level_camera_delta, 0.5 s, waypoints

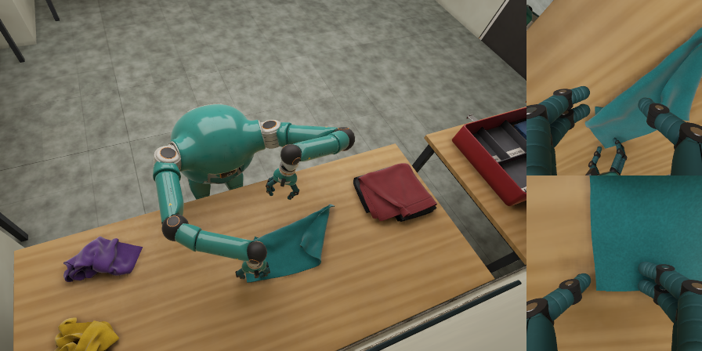R 65 1306 398, 0 100 -1, 97 0 24, 54, tips 0 -36 145, 12 35 146, -12 35 146. L 166 1147 675, -2 100 -8, 95 -1 -32, 55, tips 0 37 146, 12 -36 146, -12 -36 146. Base. Camera 2130, 7 83 55, 100 -8 0

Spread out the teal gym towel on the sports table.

R500508500500500500501t500500500i500499500m500500500 L500500500500500500501t500500500i500500500m500500500
